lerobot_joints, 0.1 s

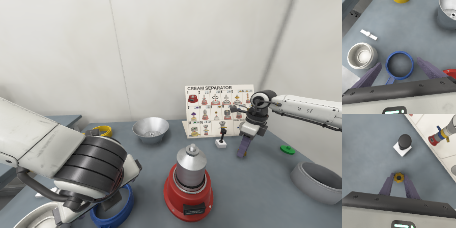R joints 106 51 -109 79 -79 85 -14, 532 -355 806, 1 0 -100, 64 -77 0, 36. L joints 143 18 -126 135 -79 68 140, 357 164 850, 35 30 -89, 64 -77 0, 128. Torso joints 209. Base. Camera 161 -5 1207, 88 -4 -46, -5 -100 0
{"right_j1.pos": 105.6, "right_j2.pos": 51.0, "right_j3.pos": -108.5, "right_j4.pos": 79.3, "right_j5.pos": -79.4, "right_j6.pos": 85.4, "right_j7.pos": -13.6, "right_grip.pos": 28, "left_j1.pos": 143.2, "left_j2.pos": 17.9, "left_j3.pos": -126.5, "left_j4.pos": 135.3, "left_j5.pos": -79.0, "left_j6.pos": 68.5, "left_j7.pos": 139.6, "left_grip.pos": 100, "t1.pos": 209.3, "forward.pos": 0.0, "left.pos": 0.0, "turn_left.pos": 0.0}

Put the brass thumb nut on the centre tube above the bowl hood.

{"right_j1.pos": 110.1, "right_j2.pos": 50.4, "right_j3.pos": -109.1, "right_j4.pos": 82.1, "right_j5.pos": -77.1, "right_j6.pos": 88.3, "right_j7.pos": -10.5, "right_grip.pos": 20, "left_j1.pos": 143.2, "left_j2.pos": 17.8, "left_j3.pos": -126.6, "left_j4.pos": 135.4, "left_j5.pos": -79.2, "left_j6.pos": 68.4, "left_j7.pos": 139.7, "left_grip.pos": 100, "t1.pos": 210.2, "forward.pos": -0.2, "left.pos": 0.1, "turn_left.pos": 0.0}
